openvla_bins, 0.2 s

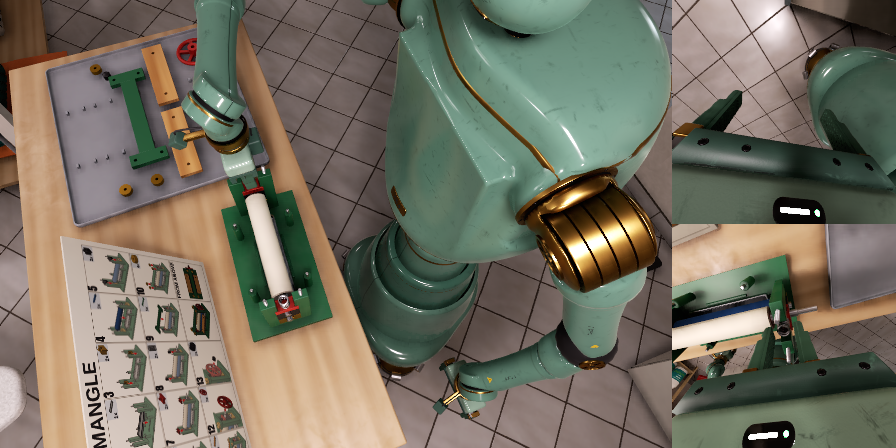R -166 -93 867, 6 40 91, -31 -86 40, 27. L 303 426 1175, -1 42 91, -35 -85 39, 110. Base. Camera 1765, 1 -42 -91

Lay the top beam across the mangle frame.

128 121 113 128 128 128 64 128 128 128 128 128 128 255 128 128 128
